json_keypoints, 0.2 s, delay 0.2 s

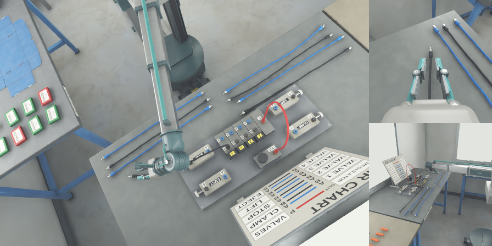R 849 -491 52, -33 -72 -62, -91 42 0, 21. Base. Camera 1158 -243 1066, -36 1 -93, 51 84 -19
{"arm": {"points": [888.2, -405.3, 126.3, 867.2, -499.7, 52.4, 830.3, -482.7, 52.3]}, "base": [0.0, 0.0, 0.000]}

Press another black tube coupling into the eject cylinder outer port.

{"arm": {"points": [872.6, -439.5, 109.4, 850.8, -533.7, 35.5, 814.1, -516.4, 35.5]}, "base": [0.1, 0.0, 0.000]}
